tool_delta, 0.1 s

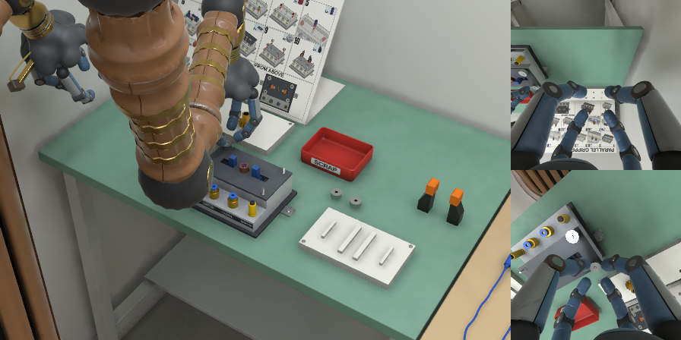R -56 996 1260, 0 100 0, 37 0 93, 34, tips 0 -27 179, 26 0 179, 0 26 179, -26 0 178. L -334 881 1280, 26 88 39, -94 33 -12, 50, tips 0 35 179, 35 0 179, 0 -35 179, -34 0 179. Base. Camera 1102, 0 66 75, 100 0 0

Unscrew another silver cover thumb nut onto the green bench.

R500500501499500547499t500500500i500500500m500500500r500500500 L500500500500500500499t500500499i500500500m500500500r500500500 B500500500
